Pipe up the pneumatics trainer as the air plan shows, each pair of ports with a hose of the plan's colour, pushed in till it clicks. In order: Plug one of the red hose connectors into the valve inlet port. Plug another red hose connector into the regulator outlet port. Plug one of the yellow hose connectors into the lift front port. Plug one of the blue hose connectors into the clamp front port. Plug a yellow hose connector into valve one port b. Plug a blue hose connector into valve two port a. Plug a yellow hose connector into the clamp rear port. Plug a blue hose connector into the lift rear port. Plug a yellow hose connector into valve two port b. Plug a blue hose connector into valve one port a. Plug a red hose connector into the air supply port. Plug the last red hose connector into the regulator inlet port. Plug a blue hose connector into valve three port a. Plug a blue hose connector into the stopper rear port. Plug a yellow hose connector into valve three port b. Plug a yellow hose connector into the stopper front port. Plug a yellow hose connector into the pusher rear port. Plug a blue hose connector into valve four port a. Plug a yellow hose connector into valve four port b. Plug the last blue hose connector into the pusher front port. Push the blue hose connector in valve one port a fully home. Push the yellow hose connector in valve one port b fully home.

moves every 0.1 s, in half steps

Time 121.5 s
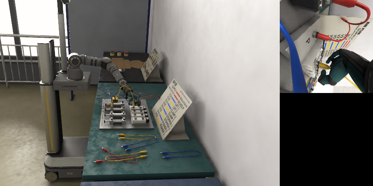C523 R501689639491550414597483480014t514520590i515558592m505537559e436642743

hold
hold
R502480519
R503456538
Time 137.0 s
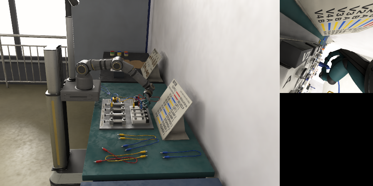C523 R513685627428539442559488420002t516528590i519546592m505538552e466621672

R500506500
R500506500
R500506500
R500506500
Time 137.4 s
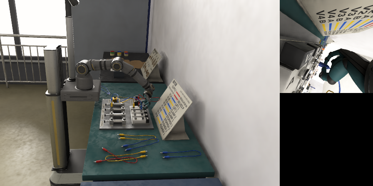C523 R513686627428539442559488420002t516528590i519546592m505538552e467622673

hold
R500504500
Rt503511495i499489493
Rt503513493i499487491
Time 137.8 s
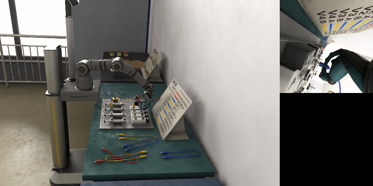C523 R513687627428539442559488420002t516528590i517546591m505538552e467623673

Rt504515492i501486490
Rt504517491
Rt504519489i504485489
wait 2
R500500496502500499500t504520488i504484489
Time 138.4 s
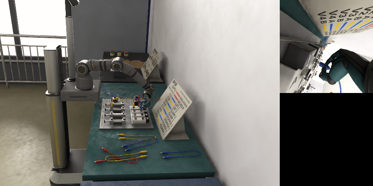C523 R513687627428539442559489420002t516528590i516546591m505538552e467623673

R502500495504500500500i504484488
R501500493507498501500
R502500495510498502500
R502504495
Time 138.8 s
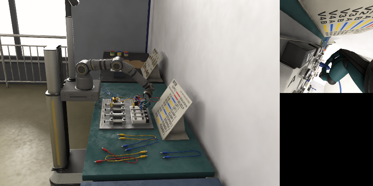C523 R513687627429540443560492420001t516528590i516546591m505538552e466622672

R500510496
R500514496
R501518497
R501518497
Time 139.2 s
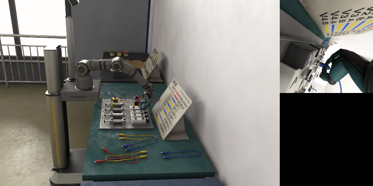C523 R513688627429541443560493420001t515528590i516546591m505538552e466622671

R501520497
hold
hold
hold
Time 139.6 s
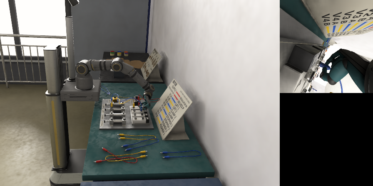C523 R513690627429541443560493420001t515528590i516546591m505538552e467623671

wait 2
R501504497
R501500497
R501496497
R501494497
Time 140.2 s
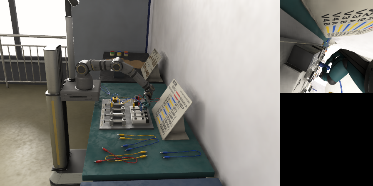C523 R513689627429541443560493420001t516528590i516546591m505538552e467623671

hold
hold
R500496496
hold
hold
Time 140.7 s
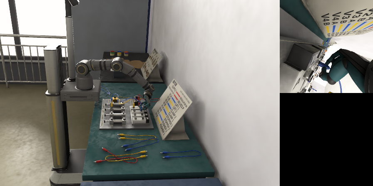C523 R513689627428541443560494420001t517528590i516546591m505538552e466622671

hold
R500500500500500500500
hold
hold
Rt503520487
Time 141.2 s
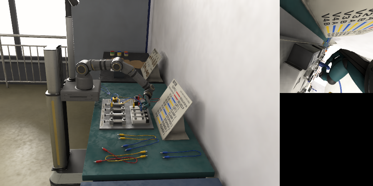C523 R513689627428541443560494420001t517528590i516546591m505538552e466622671

Rt502519489i503485490
R501498497t501509496i501492496
R502496495t501500500i500499500
Rt501499500i500501500
Rt501499499i500502499
Rt500499499i500502499
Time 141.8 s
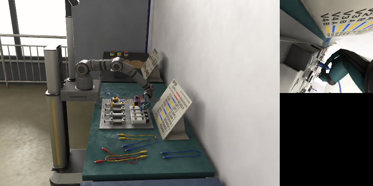C523 R513689627428541443560494420005t517526591i515547592m505538552e466622671

Rt500497499i500504499
Rt498492500i499509500m500499504
R500500500500502500500t497492501m500499505
Rt498496501i499506501m500498507
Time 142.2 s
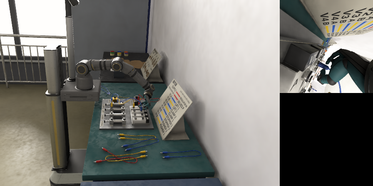C523 R513689626428541443560494420014t515519590i515555591m505537555e466622671

Rt499502500m500499506
hold
Rm500500503
R499500498
hold
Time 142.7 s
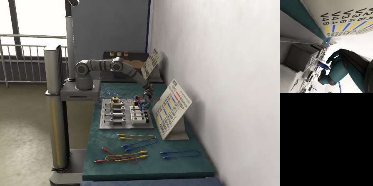C523 R513689626428541444559494420013t514521590i514557592m505536562e467623671

hold
R515486511
R533472525
R549458538
R553446543
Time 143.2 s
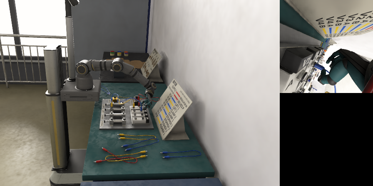C523 R517686629428541444559494420013t514521590i514557592m505536562e467625673

R550426540
R540410533499500498500
R526404526506502489500
R515410520515506479500
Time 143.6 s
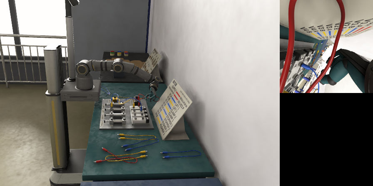C523 R524674635428542444559493419013t514521590i514557592m505536562e467625677

R502430521523510468500
R494450522527512462500
R487468531530512459500
R483478542530514457500
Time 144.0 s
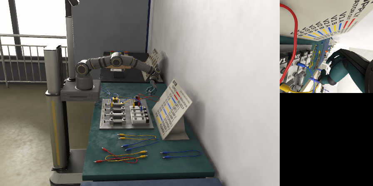C523 R524666638434558453554494416013t514521590i514557592m505536562e464612674

R479486552529514455500
R476492562529514455500
R473498570529514455500
R472504577526514454500
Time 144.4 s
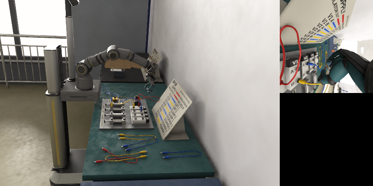C523 R521664648450581469546495412013t514521590i514557592m505536562e458600672

R470510582526514454500
R468516588526514454500
R465520591525512452500
R465524596523512453500
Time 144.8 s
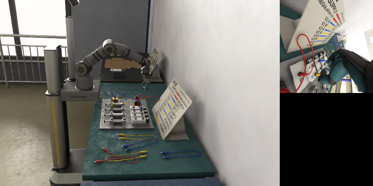C523 R517667662470594484539497408013t514521590i514557592m505536562e450590672

R464528598521512452500
R464532598521512452500
R464536598521512452500
R463540596521512452500
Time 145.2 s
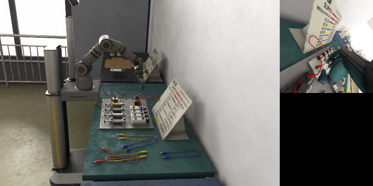C523 R512672677495600495533497406013t514521590i514557592m505536562e443583675

R465544597520512450500
R466546593518512451500
R467548590517512449500
R467550586516512450500
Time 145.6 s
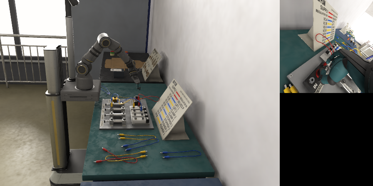C523 R508678690518598503527498404013t514521590i514557592m505536562e441582681

R469552581515512448500
R470554573515512448500
R474554566512512447500
R477554558512512447500
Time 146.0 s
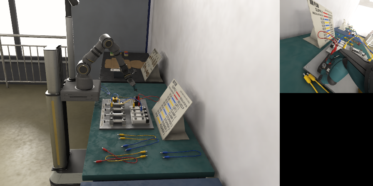C523 R504687704547588509520499402013t514521590i514557592m505536562e444585689

R481550547509512450500
R485546537509510455500
R489544524508510462500
R492542517505506470500
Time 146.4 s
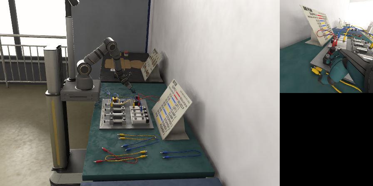C523 R502694711568573509514499401013t514521590i514557592m505536562e450593698

R495530509502504480500
R499516503502502488500
R500506500
hold
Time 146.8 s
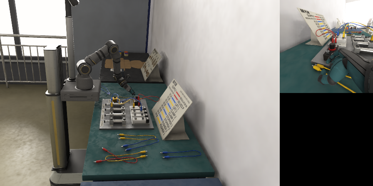C523 R502697712574567509512499401013t514521590i514557592m505536562e452598702

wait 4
R501498497
hold
hold
R501500497
hold
hold
R503498503504504509500t499494500i499506500
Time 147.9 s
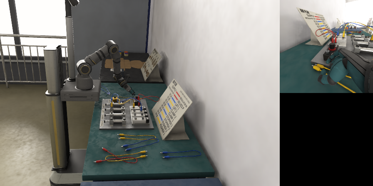C523 R502697712574567509512500401013t514521590i514557592m505536562e452598702

R506498508509508520500t498490501i499512500
R507496512515512530500t499487505i499516505
R509496516518514538500t499484510i499518511
R510496518520514542500t500485512i500512512
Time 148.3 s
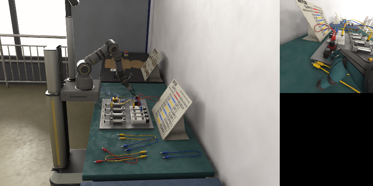C523 R502698714564577509505508400039t513505598i513577600m505536562e452596699

R512496519520514542500i500506507
R512496517520512537500i500501503
R509498516519512533500t500499501
R507502512514510527500
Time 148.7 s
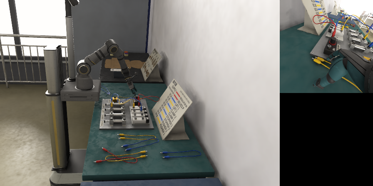C523 R503698717548587513496518402048t513498604i513581605m505536562e453595693

R506508508511508521500
R504516505
R503522501
R504526500
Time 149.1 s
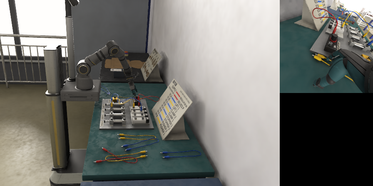C523 R504700718542589515492521403048t513498604i513581605m505536562e455597692

R508526499
R518518501
R529510501
R538504501
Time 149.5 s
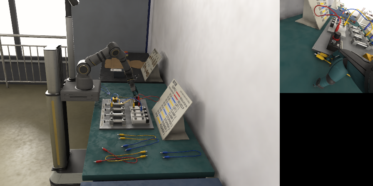C523 R507703718542589515492521403048t513498604i513581605m505536562e456600692

R540502502
R540500507
R536500513
R528498525
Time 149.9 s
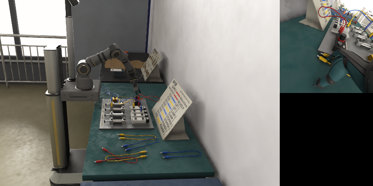C523 R513703720542589515492521403048t513498604i513580605m505536562e458603693

R516498532
R508498529
hold
hold
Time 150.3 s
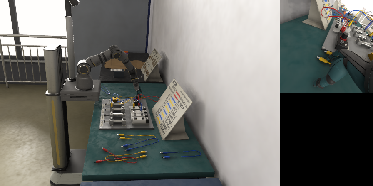C523 R514703724542589515492521403048t513498604i513581605m505536562e459605695

R500500500
hold
hold
hold
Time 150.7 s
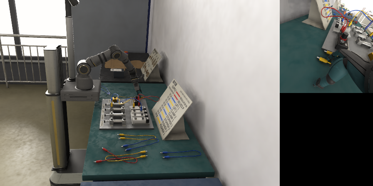C523 R514703724542589515492521403048t513498604i513581605m505536562e459606695

hold
hold
R495482493499498498500t500503496i500495493
R489468489497496493500t500509491i500489487
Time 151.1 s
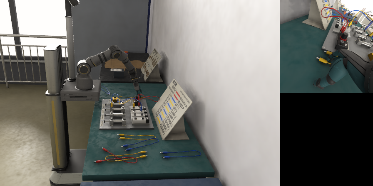C523 R514702724543589516492521402044t513500602i513576602m505536562e459605695

R478468483490492482500t500511487i500490487
R468482477486488471500t500511490i501491492
R459496474482486462500t500510494i501490497
R453504472480484458500t501510498i502490500
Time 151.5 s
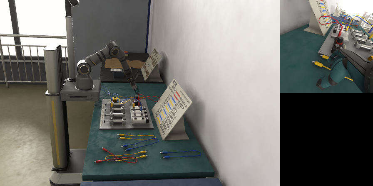C523 R509699720554583512501514401024t513514591i513563592m505536562e455600697

R453506472480484458500t501505499i501495500
R458506472481484460500i500496500
R464506476485486465500i500498500
R471504482488490472500
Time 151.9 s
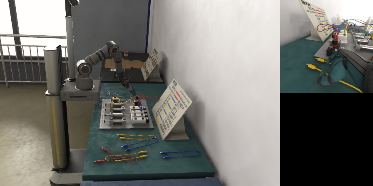C523 R503700716570571510511503401017t514517590i514558592m505536562e452599703

R482502488492494482500t500503500i500499500
Rt500502500
Rt500504499i501495498m500500499
Rt500501500i500499500m500500501
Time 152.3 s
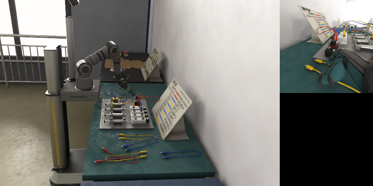C523 R502700715573567509513500401013t514520590i515555591m505536562e452600705

Rt500503499i500497499m500501500
Rt500501501i499502501m500500501
R502496499
R510482502500506500500
R519472505502512499500i500501500
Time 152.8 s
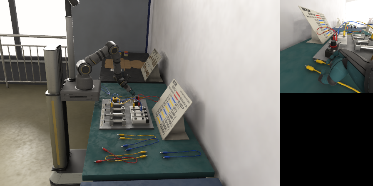C523 R502699716574567508511500401012t514522591i514557592m505536563e452600705

R522486506502514499500
R519510505502512499500
R512522502500508500500
hold
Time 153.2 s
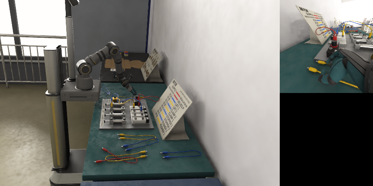C523 R505700716574567504505500400013t514522591i514557592m505536563e453602705

hold
hold
hold
R522508500
R541514500
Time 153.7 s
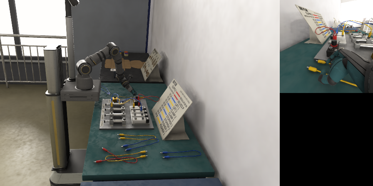C523 R505700716574567504505500400013t514522591i514557592m505536563e453603706

R557522502501502502500
R559524501
R550524500
R537526500
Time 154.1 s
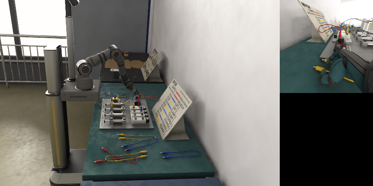C523 R514704717574567503504500400013t514522591i514557592m505536563e456608706

R523528499500500500500
R514528498
R508522499
hold
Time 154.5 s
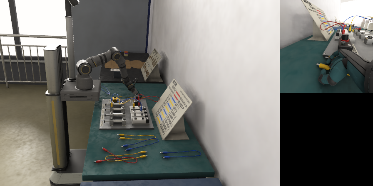C523 R517708717574567503503500400012t514522591i515556591m505536563e458612707

hold
hold
Ri499503501
Rm500501500
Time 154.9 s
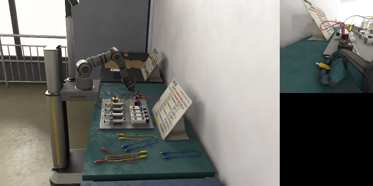C523 R517708717574567502503500400012t514522591i515555591m505536562e458613707

hold
Rt500500499
R502502495i498504501
hold
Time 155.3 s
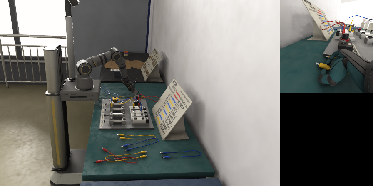C523 R517708717574567502504499400012t514522590i514556591m505537562e458613707

Rm500500501
R500502496t500500501i499504501
hold
Ri499505501
hold
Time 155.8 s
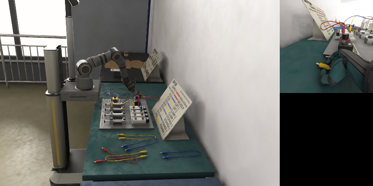C523 R517708717574568502504500400012t514522591i514556591m505537562e458613707

Rt500503500i499500501
Rt500505500i500496501
Ri500496500
Ri501495500
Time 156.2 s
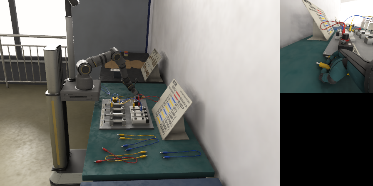C523 R517708717574567502503500400006t514526591i515553592m505537562e458613707

Rt500502500i501494500
hold
Rt500502500i500495500
Rt500498499i500499499
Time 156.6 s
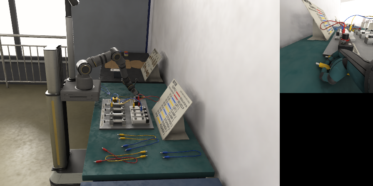C523 R517708717574567503503500400003t515527591i515548593m505537562e458613707

Rt501506496i502491495m500500499
Rt502514492i504485490m500500497
Rt502515492i503485490
Rt501510496i502490495m500500497
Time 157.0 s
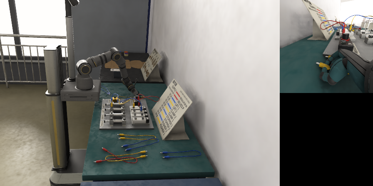C523 R517709717574568503504500400001t515528590i516546591m505537560e458613707

Rt501508497i502492496m500500497
Rt501509496
Ri502491495m500500497
hold
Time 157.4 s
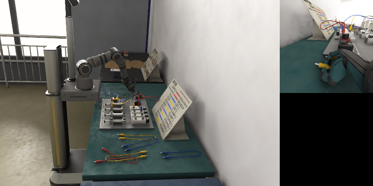C523 R517708717574567503504500400002t515527591i520546592m505537556e458613707

hold
Rm500500498
hold
hold
Rm500501498
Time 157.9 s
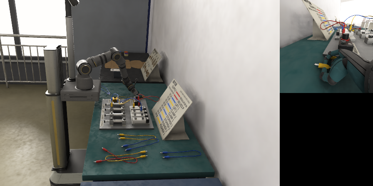C523 R517708717574567503504500400002t515527591i520546592m505537553e458613707

hold
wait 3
R498470494500498504500
R496442491500496511500
R493420483499492522500
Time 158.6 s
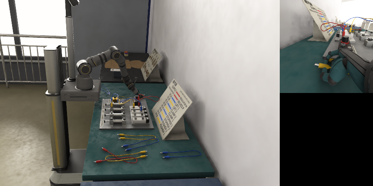C523 R517704716572570504505500400001t514528590i520545592m505538552e457610706

R491416478498490536500
R486422471495488545500t502511494i497490494
R482426468495486550500t503513493i498488493
R478432464493484551500t503515492i498487491
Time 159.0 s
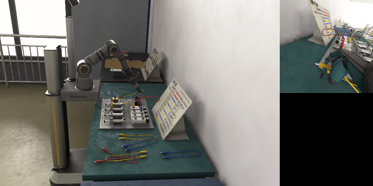C523 R514692712554584506511500401001t513528590i517546592m505538552e453596697

R476436458493484551500t504517491i501485489
R471442453491484551500t504518489i503483487
R468446451491484551500t504519489i503482487
R465450448490484552500
